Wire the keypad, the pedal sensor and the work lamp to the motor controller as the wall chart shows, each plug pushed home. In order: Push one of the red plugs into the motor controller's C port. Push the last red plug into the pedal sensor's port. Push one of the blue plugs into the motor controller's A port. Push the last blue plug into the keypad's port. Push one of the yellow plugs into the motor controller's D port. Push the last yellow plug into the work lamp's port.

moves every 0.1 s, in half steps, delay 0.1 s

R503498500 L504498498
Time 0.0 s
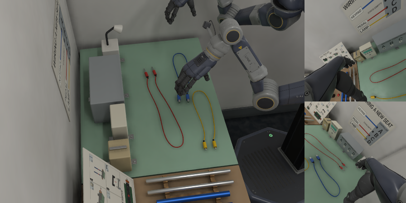C550 R525757583500600500408500461096t515488623i521606624m504606625r487607622l472604602e583773604 L528747476500600500592500539096t515512623i521394624m504394625r487393622l472396602e595758471

Lm500502500
Li498500500m500519499r500511501l500502501
Li496500500m500544485r500542494l502524507
Li495500500m501556462r502564467l506554496
Lm502543456r503553448l507562468
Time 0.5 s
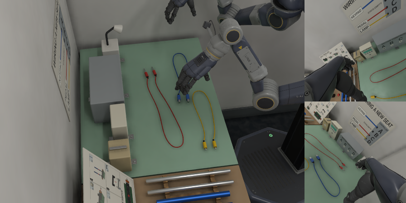C550 R525757583500600500408500461096t515488623i521606624m504606625r487607622l472604602e583773604 L528747476500600500592500539087t515512623i518395624m504426618r487421621l473409608e595758471

Li498500500m502519468r502524454l504539454
Lr501504475l502513462
Lm501501494l500499483
R503498497 Lm500500495r500500497
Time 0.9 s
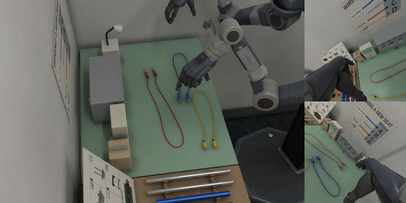C550 R525757583500600500408500461096t515488623i521606624m504606625r487607622l472604602e583773604 L528747476500600500592500539072t515512623i516395624m506456579r490460569l478461563e595758471

R513506482494498498500e506508500 Lr500500498l501500498
R529516461484494494500e517518499
R544526438481492491500e534524506
R559536418483492493500e552526517
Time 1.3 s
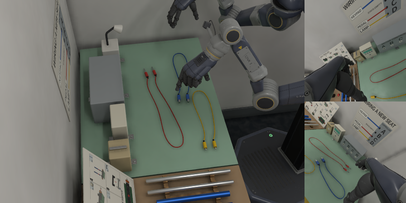C550 R528760577503600493409500458096t515488623i521606624m504606625r487607622l472604602e584775604 L528746476500600500592500539072t515512623i516395624m506456574r490460566l479461560e595758471

R565542408484494494500e561524522
R566542404485496492500e560514523
R566542404485496492500e553512515
R565544403487494494500e538530491 L501500499
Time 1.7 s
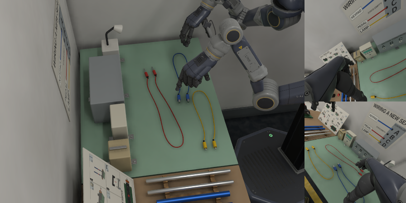C550 R544771554510598481411500454096t515488623i521606624m504606625r487607622l472604602e599780609 L528746476500600500592500539072t515512623i516395624m506456574r490460566l479461560e595758471

R565544403487494494500e522546466
R564544404487496494500e520554453
R562544406487496494500e522556448
R564544407487494494500e530554441
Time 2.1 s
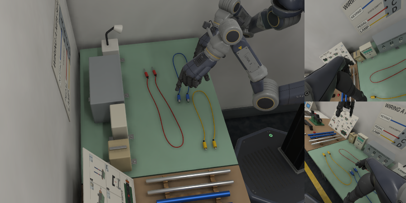C550 R558781532516595472413500451096t515488623i521606624m504606625r487607622l472604602e605791599 L528747476500600500592500539072t515512623i516395624m506456574r490460566l479461560e595758471

R565544408488494492500
R562544408487494491500
R552536423484494491500
R538526445482492490500e565536435
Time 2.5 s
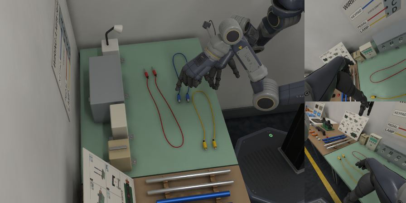C550 R571790512524590463415500447096t515488623i521606624m504606625r487607622l472604602e616803583 L528747476500600500592500539072t515512623i516395624m506456574r490460566l479461560e595758471

R522514469487494494500
R509506490494498498500
hold
hold
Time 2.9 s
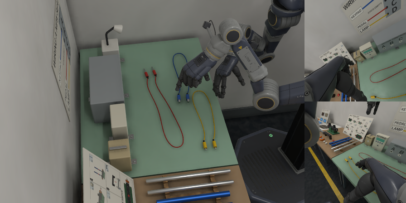C550 R574792508527587458417500444096t515488623i521606624m504606625r487607622l472604602e622806577 L528747476500600500592500539072t515512623i516395624m506456574r490460566l479461560e595758471

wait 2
R504498498
hold
R504500498
hold
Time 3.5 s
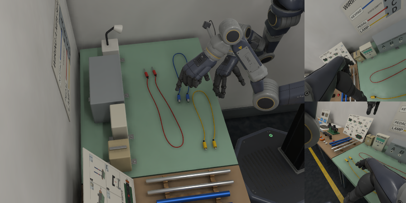C550 R574792508528587458417500444096t515488623i521606624m504606625r487607622l472604602e622806577 L528747476500600500592500539072t515512623i516395624m506456574r490460566l479461560e595758471

hold
hold
B501495496
B505483486
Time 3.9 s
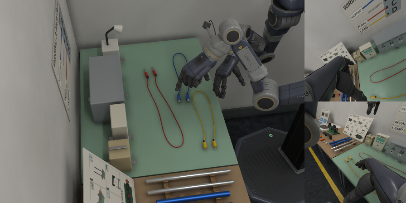C550 R574792509527587458417500445096t515488623i521606624m504606625r487607622l472604602e622806578 L528747476500600500592500539072t515512623i516395624m506456574r490460566l479461560e594758472

B509468475
B511459468
B511458467
L503498505 B510466473
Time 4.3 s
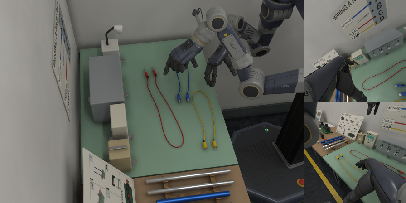C550 R563793531524587456412500452096t515488623i521606624m504606625r487607622l472604602e618806595 L514747503501600500595499530072t515512623i516395624m506456574r490460566l479461560e581758492

B506481484
hold
B499500500
B500500500
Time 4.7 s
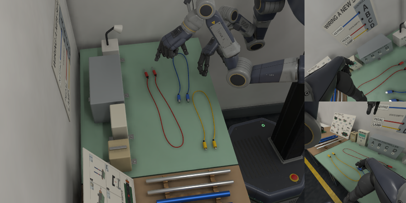C550 R561792537522587455411500455096t515488623i521606624m504606625r487607622l472604602e617806600 L511747511500600500596500528072t515512623i516395624m506456574r490460566l479461560e577758498

B501498498
B501496497
B501495496
B502495496
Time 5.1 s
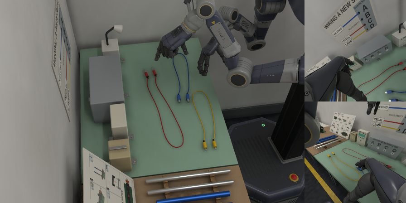C550 R560792539522587455410500455096t515488623i521606624m504606625r487607622l472604602e617806601 L510747513501600500596499527072t515512623i516395624m506456574r490460566l479461560e576758499

B502494495
B502493495
B502493494
B502492494
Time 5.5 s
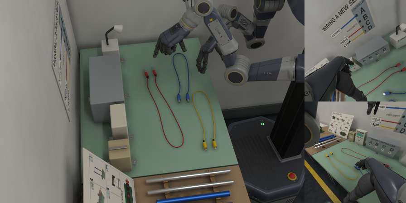C550 R559792542521587455410500457096t515488623i521606624m504606625r487607622l472604602e616806604 L509747517500600500597500525072t515512623i516395624m506456574r490460566l479461560e574758502

B502492493
B503491493
B503491493
B503490493
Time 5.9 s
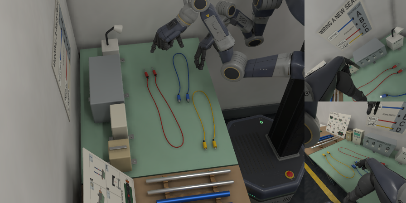C550 R557792548520587454409500459096t515488623i521606624m504606625r487607622l472604602e616806608 L506747524500600500597500523072t515512623i516395624m506456574r490460566l479461560e572758507

B503490492
B503490492
B503490492
B503490492
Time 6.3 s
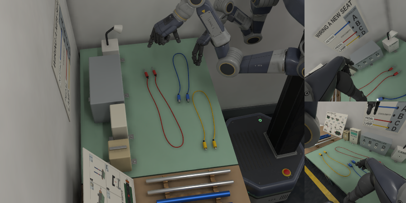C550 R555792555519587454408500461096t515488623i521606624m504606625r487607622l472604602e615806613 L503747532500600500598500521072t515512623i516395624m506456574r490460566l479461560e568758514

B503490492
B503490492
B503490492
B502491492
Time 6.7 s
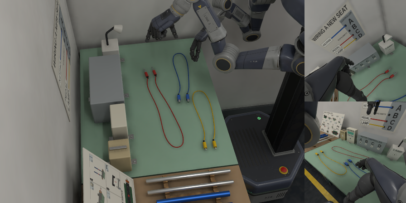C550 R553792560518587453407500463096t515488623i521606624m504606625r487607622l472604602e615806617 L501747539500600500598500519072t515512623i516395624m506456574r490460566l479461560e566758519

B502491492
R504498498 B503491493
B503492494
B502493494
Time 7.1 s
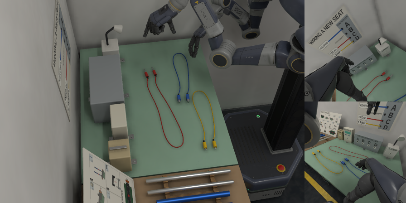C550 R552792566517587453406500465096t515488623i521606624m504606625r487607622l472604602e615806621 L499746546500600500599500516072t515512623i516395624m506456574r490460566l479461560e563758525

B502493494
B502493495
B502494496
B501495496
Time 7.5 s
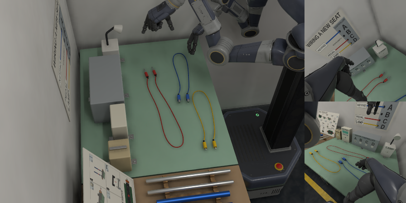C550 R550792571516587453406500467096t515488623i521606624m504606625r487607622l472604602e614806626 L497747551500600500599500515072t515512623i516395624m506456574r490460566l479461560e561758530

B501496496
B501497497
B501498498
hold
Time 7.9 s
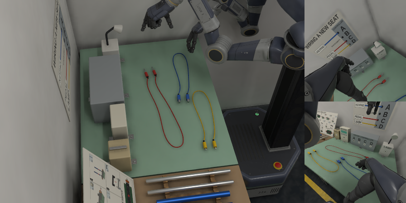C550 R550792573516587453405500468096t515488623i521606624m504606625r487607622l472604602e614806627 L497747554500600500599500514072t515512623i516395624m506456574r490460566l479461560e560758531

hold
hold
hold
hold
hold
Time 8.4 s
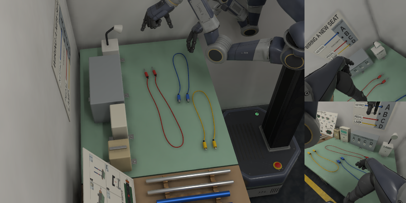C550 R550792573516587453405500468096t515488623i521606624m504606625r487607622l472604602e614806627 L497747554500600500599500514072t515512623i516395624m506456574r490460566l479461560e560758532

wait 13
L498502496
L487510494500496506500e496510483
L473524492501494511500e495522469
L461540487502492515500e496534456
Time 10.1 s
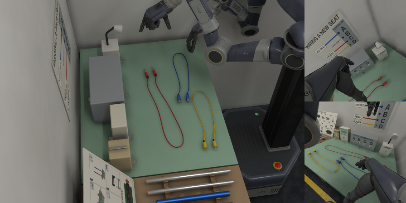C550 R550792573516587453405500468096t515488623i521606624m504606625r487607622l472604602e614806627 L494748553497600500599503515072t515512623i516395624m506456574r490460566l479461560e560759530

L452558485505492518500e496544441
L448578486507494519500e501550426
L453596490511494518500e508554419
L464614492518496513500e518556417
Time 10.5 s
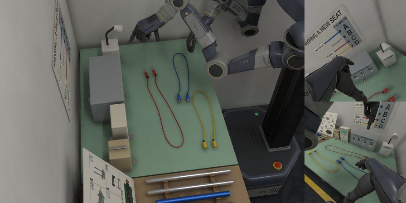C550 R550792573516587453405500468096t515488623i521606624m504606625r487607622l472604602e614806627 L482763551484599503597515521072t515512623i516395624m506456574r490460566l479461560e559768518

L480628496523498507500e528558418
L497634500528500501500e534554423
L513634506532500497500e538550430
L526622510532498494500e539542441
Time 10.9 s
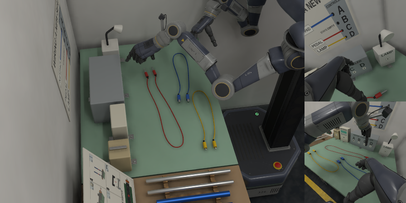C550 R550792573516587453405500468096t515488623i521606624m504606625r487607622l472604602e614806627 L479792551481596520596514525072t515512623i516395624m506456574r490460566l479461560e565780500

L533604511529498491500e537534452
L532580509526498491500e530524466
L525554508519498493500e521516479
L516528503510498495500e509508490
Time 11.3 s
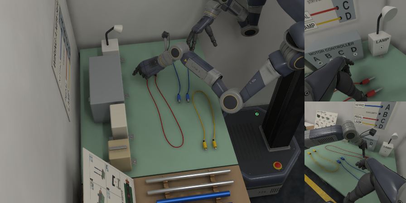C550 R550792573516587453405500468096t515488623i521606624m504606625r487607622l472604602e615806627 L486814555486590541596501529072t515512623i516395624m506456574r490460566l479461560e574788488

L507508501
hold
hold
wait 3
L503498497
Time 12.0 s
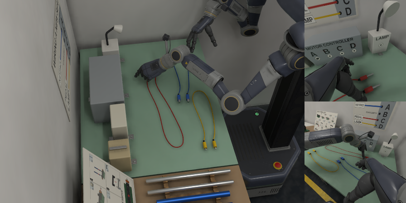C550 R550792573516587453405500468096t515488623i521606624m504606625r487607622l472604602e614806627 L486815555487590542596500529072t515512623i516395624m506456574r490460566l479461560e574789488

L503496497
hold
hold
Lt500498500i500501500
Lt500490501i499509501
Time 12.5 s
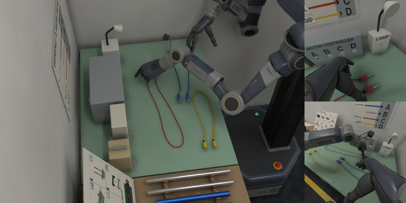C550 R550792573516587453405500468096t515488623i521606624m504606625r487607622l472604602e614806627 L486815555487590542596500529072t515512623i516395624m506456574r490460566l479461560e574789488

Lt500488501i500511501
Lt500487499i500515496
Lt500488493i500514490
Lt500487486i500515483
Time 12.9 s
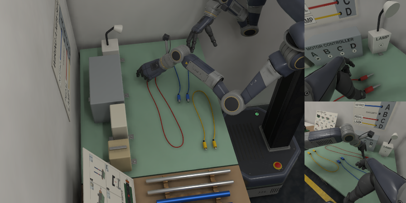C550 R550792573516587453405500468096t515488623i521606624m504606625r487607622l472604602e614806627 L486815555487590542596500529054t515500624i515407624m506456574r490460566l479461560e574789488

Lt501488485i501511487
Lt501488488i501510492
Lt501487494i501510498
Lt501486498i501511500
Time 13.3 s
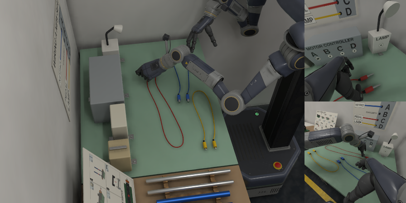C550 R550792573516587453405500468096t515488623i521606624m504606625r487607622l472604602e614806627 L486815555487590542596500529029t516484609i516424608m506456574r490460566l479461560e574789488

Lt500497499i500501499m500500499l500500499
Lt500504500i500499500m500501500
Lt501500500i500503500m500500501
Lt500501500i501504500m500500501
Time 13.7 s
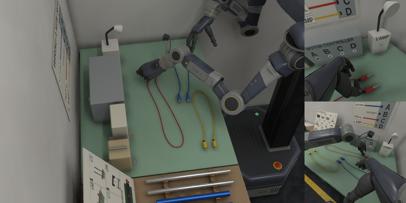C550 R550792573516587453405500468096t515488623i521606624m504606625r487607622l472604602e614806627 L486815555487590542596500529018t517476606i517430607m506456574r490460566l479461559e574789488

Lt500502500i500501500
Lt500496500i500502500
hold
Lt500495500
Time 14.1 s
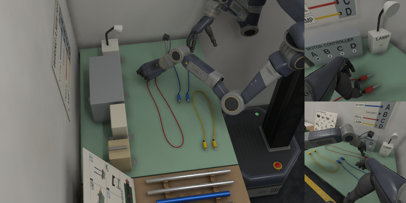C550 R550792573516587453405500468096t515488623i521606624m504606625r487607622l472604602e614806627 L486815555487590542596500529015t517475607i517434608m506457575r490460566l479461559e574789488

hold
Lt500497498i501505498m500500498r500499499l500500499
Lt500498500i500501500m500500499r500499500l500500501
Lt500498499i500504499m500500499r500500499l500499500
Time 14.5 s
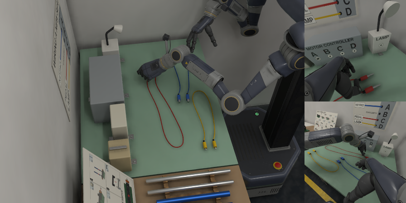C550 R550792573516587453405500468096t515488623i521606624m504606625r487607622l472604602e614806627 L486815555487590542596500529008t517470606i518438607m506457573r490460566l479461559e574789488

L503500500t500501501i499498501m500500501r500500501l500500501
L499510510
L493526523
L489534528503500500500i500499500
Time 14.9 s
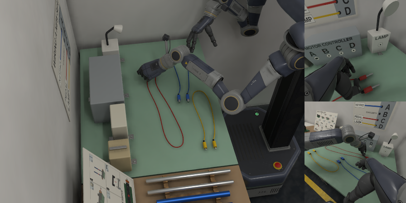C550 R550792573516587453405500468096t515488623i521606624m504606625r487607622l472604602e614806627 L485818557487590542596500529010t517471606i518436608m506457574r490460566l478461560e573789490

L490534526
L495532517
L499528507
L499520499
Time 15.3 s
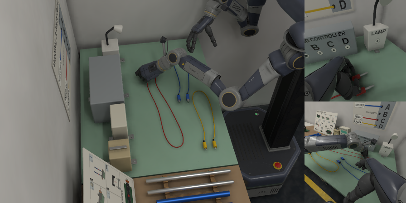C550 R550792573516587453405500468096t515488623i521606624m504606625r487607622l472604602e614806627 L484825562487589543596500529010t517471607i518436608m506457574r490460566l478461560e573789493

L494512495
L490516496
L490518496t499500500
L494518498
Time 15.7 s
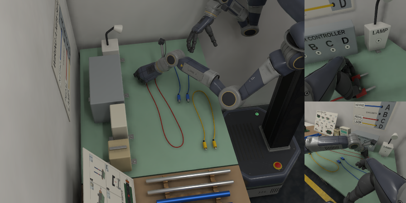C550 R550792573516587453405500468096t515488623i521606624m504606625r487607622l472604602e614806627 L481826561488589543596499529010t519471606i518436608m506457574r490460566l478461560e572788494

Lt498499500i500502500
L504504501t499495500i500504501
hold
Lt500496500i501505500
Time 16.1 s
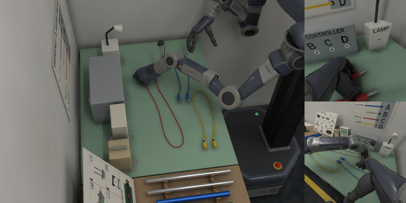C550 R550792573516587453405500468096t515488623i521606624m504606625r487607622l472604602e614806627 L481827561487589543596500529006t518468606i518438608m506457574r490460566l478461560e572788494

Li501505500
Lt500502500i500501500
Lt500498498i500504498m500500498r500500498l501500498
Lt501493496i501507496m500500497r500500497
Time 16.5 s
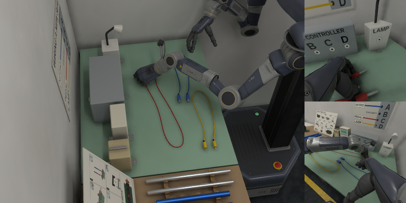C550 R550792573516587453405500468096t515488623i521606624m504606625r487607622l472604602e614806627 L481827561487589543596500529004t518467606i519441608m506457574r490460566l478461560e572788494

L504504498t501491495i502508495m500500497l501500497
Lt501492496m500500497r500500497l501500497
Lt501491497i502509497m500500497r500500497
Li501510496m500500497r500500497l501500498
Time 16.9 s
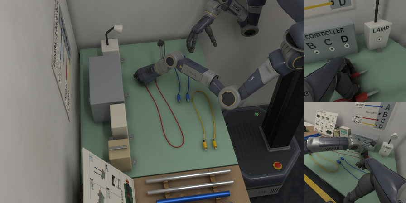C550 R550792573516587453405500468096t515488623i521606624m504606625r487607622l472604602e614806627 L481828561487589543596500529001t518465604i520442606m506457570r490460563l479461556e572788494

L503478497m500500497r500500497l500500498
L504448496500496497500t501490496m500500497l500500498
L499430492505484488500t501492497i501508496m500500497r500499497l500500498e473472500
L498432487510470474500m500500497l500499498
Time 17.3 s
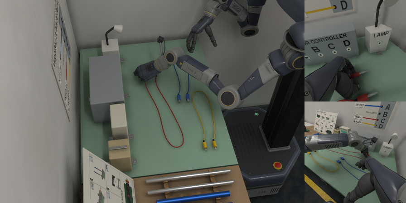C550 R550792573516587453405500468096t515488623i521606624m504606625r487607622l472604602e614806627 L481821560488589543595498532001t518465605i519442607m506457567r490460560l479461554e571787494

L496442483514462467500i502509495r500499498
L496456480516460466500t501490495i502510494m500499498r499499498l500499499
L496470478521458468500t501491496i502509495l500499499
L496478475524456470500t501493497i501507496
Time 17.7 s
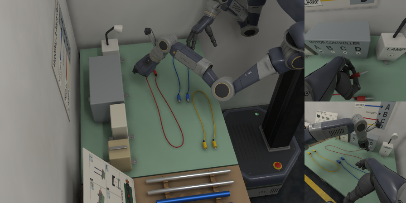C550 R550792573516587453405500468096t515488623i521606624m504606625r487607622l472604602e614806627 L480809556496585553574468558002t518465606i519442608m506456563r490459557l479460552e563778498

L494486473525458472500t500496499i500505498m500499499r500499499l500499499
L494494471527458473500t500496498l500499499
L494500471530458476500r500498499
L494506471531458480500
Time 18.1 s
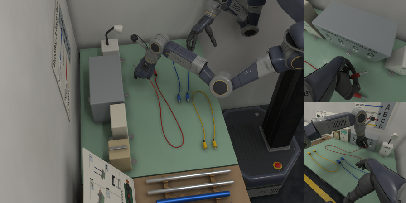C550 R550792573516587453405500468096t515488623i521606624m504606625r487607622l472604602e614806627 L478807551493575566547444568002t517466606i518442608m506455563r490458556l478458551e561775500

L494510471533458484500
L494514473535458485500e513518485
L494516476536458486500e516520485
L493518478538458491500
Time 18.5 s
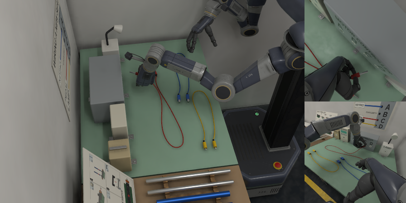C550 R550792573516587453405500468096t515488623i521606624m504606625r487607622l472604602e614806627 L476809546478557579517423561002t517466606i518442608m506455563r490457556l478458551e563778498

L493516483537460495500
L493518486532462497500
L492514491527470500500
L494510495520478502500
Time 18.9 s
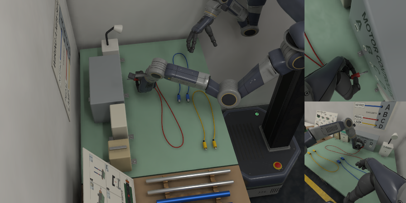C550 R550792573516587453405500468096t515488623i521606624m504606625r487607622l472604602e614806627 L473813543456537582498409541002t517466606i518442608m506455563r490457556l478458551e569785496

L497506497511486502500
hold
hold
L497498497500500497500
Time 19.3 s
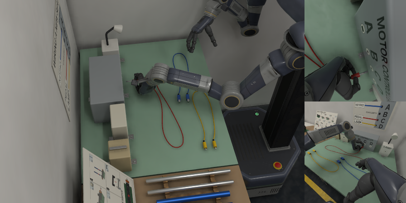C550 R550792573516587453405500468096t515488623i521606624m504606625r487607622l472604602e614806627 L472814542449531580496406533002t517466606i518442608m506455563r490457556l478458551e572788496

L494498495502500494500
L493498493501500493500
L495500493500498494500
L498498496
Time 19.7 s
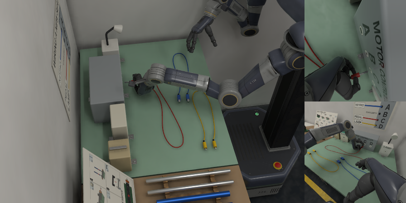C550 R550792573516587453405500468096t515488623i521606624m504606625r487607622l472604602e614806627 L470814541450532580492406533002t517466606i518442608m506455563r490457556l478458551e570786497

hold
hold
L497500497
L493500496
L491500498
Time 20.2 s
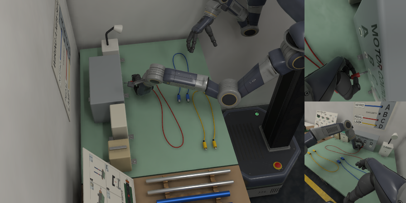C550 R550792573516587453405500468096t515488623i521606624m504606625r487607622l472604602e614806627 L469814540449533580491406533002t517466606i518442608m506455563r490457556l478458551e569785497

L493498499
L493498499
L493498499
L494498498
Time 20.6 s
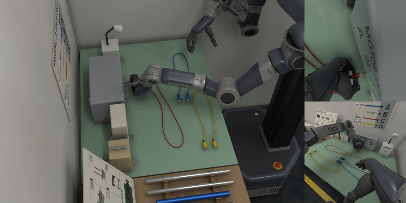C550 R550792573516587453405500468096t515488623i521606624m504606625r487607622l472604602e614806627 L467814540450533580491406533002t517466606i518442608m506455563r490457556l478458551e568783497

L494498498
hold
hold
hold
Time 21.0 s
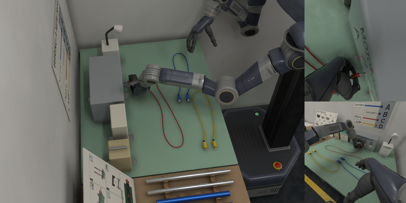C550 R550792573516587453405500468096t515488623i521606624m504606625r487607622l472604602e614806627 L466814540450533580491406533002t517466606i518442608m506455563r490457556l478458551e566782497

Lt502493497i502507496l500500501
L501498499t502492496i502508495
L500498500t502491496i502509495
L499498499l501500500
L494496498t502489495i501511494
